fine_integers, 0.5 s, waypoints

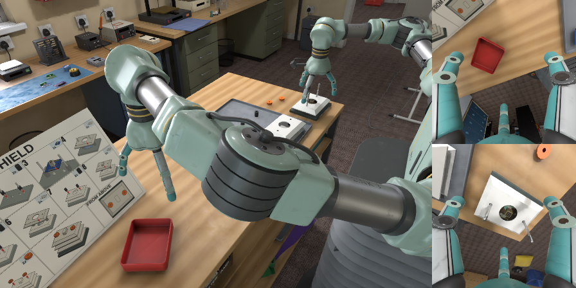R 450 -426 88, 0 0 -100, -13 -99 0, 142, tips 0 -81 147, 70 40 147, -70 40 146. L 579 328 220, 0 0 -100, 0 -100 0, 142, tips 0 82 147, 71 -41 147, -71 -41 147. Base. Camera 207 631 655, 45 -64 -62, -84 -54 -5
44997,-42571,8814,31320,-2049,-31,14210,0,-8058,14690,6986,4045,14659,-6961,4030,14619,57887,32803,22036,-31401,0,27,14210,0,8200,14657,7109,-4104,14653,-7108,-4104,14653,0,0,0

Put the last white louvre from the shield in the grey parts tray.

45091,-42496,2978,31335,-2039,10,14210,0,-8113,14684,6973,4048,14667,-6949,4034,14627,57881,32815,22034,-31416,0,30,14210,0,8202,14656,7109,-4105,14653,-7109,-4104,14653,19,-17,-2
